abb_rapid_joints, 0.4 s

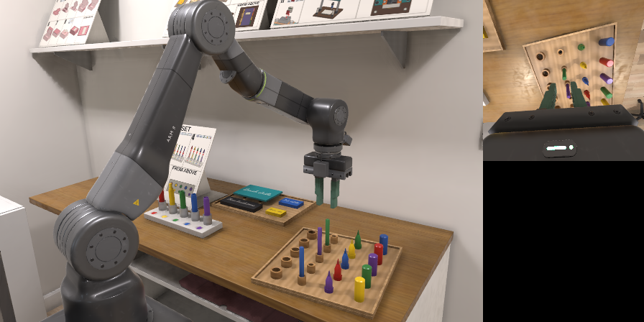R joints 12 42 73 0 65 -12, 593 -180 149, 0 0 -100, 0 -100 0, 28. Torso joints 480. Base. Camera -267 -615 529, 74 61 -27, 63 -78 -4
MoveAbsJ [12.1,42.4,72.7,0.2,64.9,-12.4], vmax, fine, tool0;
g_MoveTo 28.0;
Set_torso [480.0];
Set_base [0.0,0.0,0.0];

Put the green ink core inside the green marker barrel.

MoveAbsJ [12.5,45.5,74.5,0.0,59.9,-12.7], vmax, fine, tool0;
